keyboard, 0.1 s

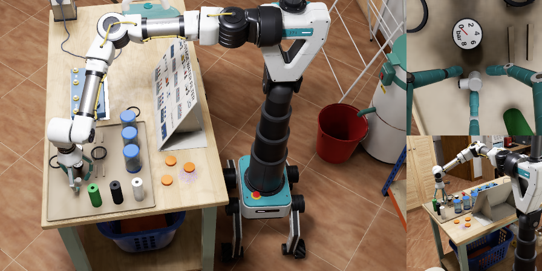R -436 1533 1002, 0 100 0, 88 0 -48, 42, tips 0 -28 200, 24 13 199, -23 13 200. Base. Camera 2414, 1 78 62, 100 -1 0

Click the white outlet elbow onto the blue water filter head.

> x22 thumb 0 4 0 index -3 -2 0 middle 3 -2 0
